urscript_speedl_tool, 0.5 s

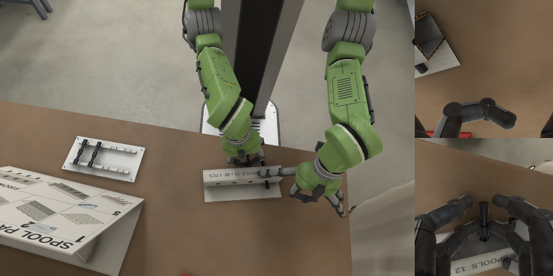R 104 659 278, 26 96 4, 96 -26 6, 20, tips 19 -18 147, 18 18 146, -18 11 145, -18 -11 145. L 231 656 161, -10 98 -15, 95 4 -31, 126, tips 18 99 131, 18 -111 121, -18 22 97, -18 103 128. Base. Camera 692, -1 89 45, 100 1 0

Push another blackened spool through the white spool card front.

speedl(in_tool([-0.022, -0.001, -0.002, 0.00, 0.00, 0.00]), a=5) # right
rq_move(214) # right
set_thumb([0.000, 0.000, 0.000]) # right
set_index([0.000, 0.000, 0.000]) # right
set_middle([0.000, 0.000, 0.000]) # right
set_ring([0.000, 0.000, 0.000]) # right
speedl(in_tool([0.000, 0.000, 0.000, 0.00, 0.00, 0.00]), a=5) # left
rq_move(0) # left
set_thumb([0.000, 0.000, 0.000]) # left
set_index([0.000, 0.000, 0.000]) # left
set_middle([0.000, 0.000, 0.000]) # left
set_ring([0.000, 0.000, 0.000]) # left
set_base([0.000, 0.000, 0.000])
